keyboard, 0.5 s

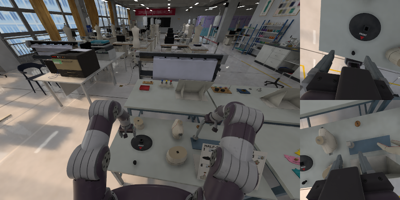R 445 630 508, 5 93 37, 99 0 -15, 51. L -173 712 452, 0 100 0, 100 0 -3, 94. Base. Camera 969, 0 62 79, 100 0 0

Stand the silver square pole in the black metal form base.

R> d6 f21 w47 x4
